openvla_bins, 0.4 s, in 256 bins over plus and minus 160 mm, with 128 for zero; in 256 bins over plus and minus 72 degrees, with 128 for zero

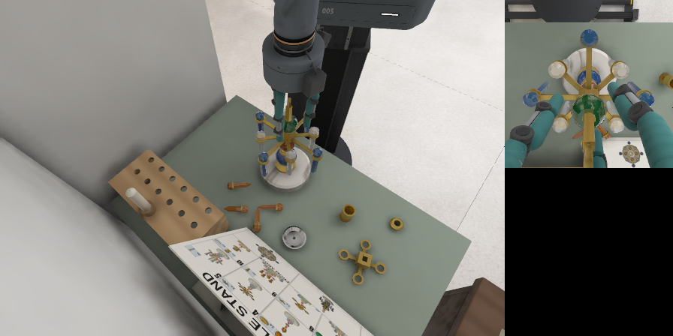R 79 -100 622, 7 50 86, 100 -5 -5, 66. Base. Camera 706, -7 -50 -86

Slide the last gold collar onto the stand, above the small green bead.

127 124 121 128 128 128 131 128 128 128
